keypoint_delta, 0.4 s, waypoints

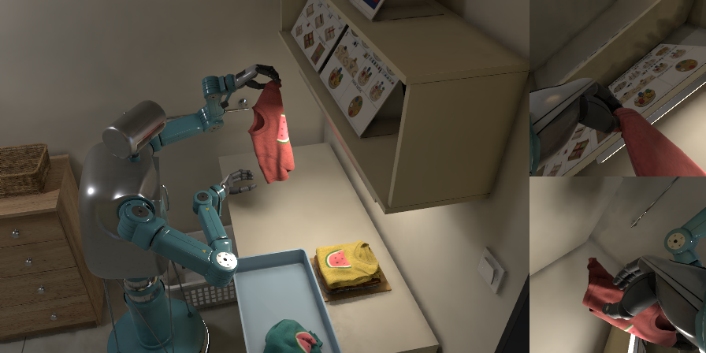R -83 1101 1446, 98 0 20, -20 0 98, 42, tips 15 18 124, 21 75 125, 4 75 125. L 11 747 1537, 91 41 3, -41 91 -1, 3, tips 13 -41 123, 21 -59 125, 4 -60 125. Base. Camera 1378, -2 60 80, 100 3 0

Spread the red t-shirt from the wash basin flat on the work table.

R502502506500500492500500501t500500500i500501500 L500500500502496500498504500t503487495i499510496m500505498
